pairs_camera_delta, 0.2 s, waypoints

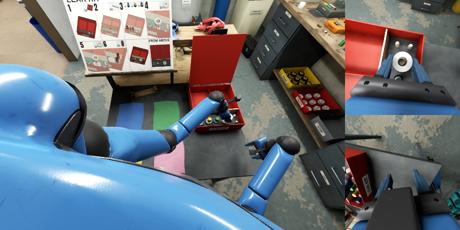R 420 188 753, -9 33 94, 39 88 -27, 59. L 330 8 846, 54 38 75, 7 87 -49, 51. Base. Head 26 60. Camera 825, 0 -50 -87

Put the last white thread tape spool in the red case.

R: position x=+0 y=+0 z=+0 | L: position x=+0 y=+2 z=+2 grip=-11 | base forward=+0 left=+0 turn_left=+0.0 | head pan=-0.1 tilt=+0.0
